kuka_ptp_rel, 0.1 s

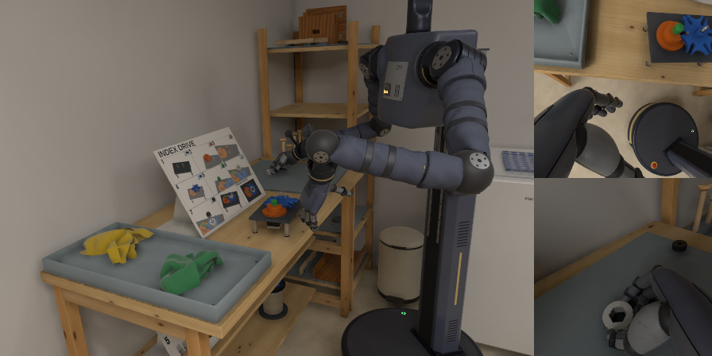R joints -27 31 11 104 -19 -49 130, 412 -528 876, 72 -2 -70, -3 -100 0, 23, tips 15 19 124, 15 72 126, 6 43 72, -10 40 63, -21 39 57. L joints 25 45 -20 96 78 -101 25, 425 264 999, -68 -35 -64, -73 27 63, 96, tips 15 12 123, 21 -106 124, 4 -106 125, -13 -107 122, -28 -104 102. Torso joints 826. Base. Camera 749 1161 1375, -17 -94 -30, -98 19 -5

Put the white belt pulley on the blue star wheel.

R: PTP_REL {A1 -0.62, A2 0.70, A3 0.50, A4 1.49, A5 1.28, A6 -0.71, A7 -0.79}
R: GRIP(8.3)
R: SET_thumb({thumb_x 0.2, thumb_y 1.5, thumb_z -0.3})
R: SET_index({index_x 0.2, index_y -1.9, index_z -1.1})
R: SET_middle({middle_x 0.1, middle_y 0.1, middle_z -2.3})
R: SET_ring({ring_x 0.1, ring_y 0.0, ring_z -2.3})
R: SET_little({little_x 0.6, little_y 1.1, little_z -1.2})
